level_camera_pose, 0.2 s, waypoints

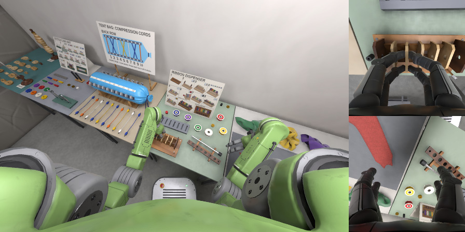R 385 663 202, 0 100 0, -100 0 0, 126, tips 18 -74 147, 18 74 147, -18 74 147, -18 -74 147. L -113 752 329, -1 100 0, 92 1 -40, 1, tips 18 8 146, 18 -9 146, -18 -8 146, -18 8 146. Base. Head 0 57. Camera 830, 0 84 54, 100 0 0
R596666301500600500400500500126t500500500i500500500m500500500r500500500 L472688332499600500592501460001t500500500i500500500m500500500r500500500 B500500500 E500500

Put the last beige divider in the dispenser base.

L472689332499600500592501460000t500489495i500516493m500517492r500484493 E499500
